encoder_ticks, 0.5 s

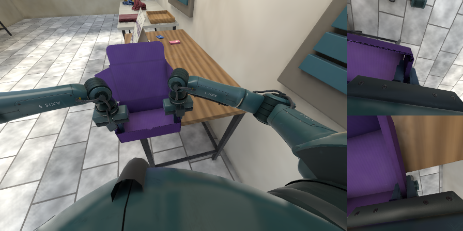R joints 60 32 -67 101 -114 100 -118, 449 -125 813, 0 0 -100, -1 -100 0, 9. L joints 88 33 -102 100 -95 77 -114, 452 121 816, 0 0 -100, 2 100 0, 9. Torso joints 332. Base. Head -14 49. Camera 106 -19 1257, 64 -16 -75, -25 -97 0
2734,2411,1283,3193,752,3184,709,9,3044,2425,889,3183,971,2928,755,9,332,0,0,2048,1884,2603

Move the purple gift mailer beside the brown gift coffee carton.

2733,2409,1284,3193,751,3187,706,0,3044,2425,889,3182,971,2927,757,4,382,0,0,2048,1884,2603
